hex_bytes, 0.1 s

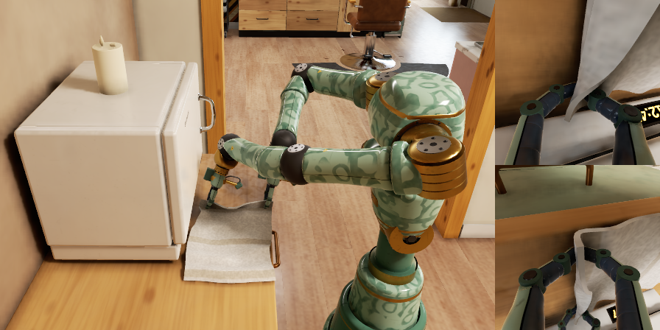R 51 705 952, -26 92 -31, 7 -30 -95, 0, tips 0 -3 95, 0 6 95. L -103 708 948, -36 88 -31, 11 -29 -95, 0, tips 0 5 94, 0 -3 95. Camera 1603, 0 52 85, 100 0 0

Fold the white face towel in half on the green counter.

800800800800800800FFF800800800800800800800800800800800800FFF800800800800800800
